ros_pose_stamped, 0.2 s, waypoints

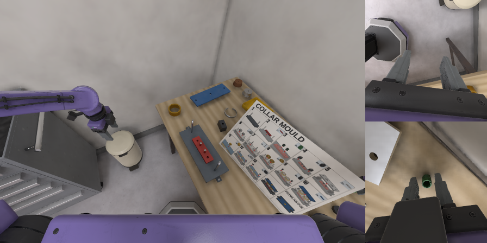R 236 -769 827, 0 0 -100, -26 -97 0, 33. L 446 314 982, 0 -1 -100, 100 -4 0, 57. Base. Head 0 55. Camera 122 0 1521, 57 0 -82, 0 -100 0
right_pose: {position: {x: 0.2362, y: -0.7688, z: 0.8270}, orientation: {x: -0.991, y: 0.130, z: 0.000, w: 0.002}}
right_gripper: {position: 0.0331}
left_pose: {position: {x: 0.4455, y: 0.3142, z: 0.9815}, orientation: {x: 0.721, y: 0.693, z: -0.003, w: 0.002}}
left_gripper: {position: 0.0567}
base: {forward: 0.0000, left: 0.0000, turn_left: 0.000}
head: {pan: 0.000, tilt: 0.959}

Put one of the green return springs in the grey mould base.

right_pose: {position: {x: 0.2354, y: -0.7689, z: 0.8196}, orientation: {x: -0.992, y: 0.130, z: -0.002, w: 0.001}}
left_pose: {position: {x: 0.4455, y: 0.3144, z: 0.9814}, orientation: {x: 0.721, y: 0.693, z: -0.004, w: 0.001}}
